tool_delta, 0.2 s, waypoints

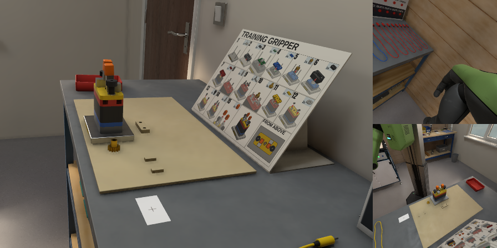R -204 113 8, -1 100 1, 65 1 -76, 28, tips 15 17 124, 15 76 125, 6 44 74, -10 40 66. Base. Camera 340, 3 36 93, 100 -9 0

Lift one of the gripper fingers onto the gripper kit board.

R498495497499500500501t500501500i500500500m500500499r500500500 B460500500
